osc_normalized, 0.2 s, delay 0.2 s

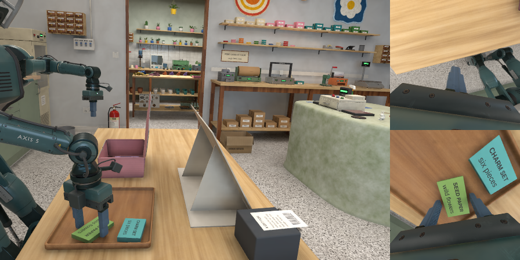R 470 -471 822, 4 6 -100, 83 -56 0, 67. L 344 371 932, 0 -10 -100, -44 -89 9, 0. Base. Camera 595 -1142 1244, 18 95 -24, 98 -17 5

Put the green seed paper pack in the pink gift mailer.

[0.001, -0.001, -0.003, 0.000, 0.000, 0.000, 0.03, 0.000, 0.000, 0.000, 0.000, 0.000, 0.000, 1.00, 0.000, 0.000, 0.000]
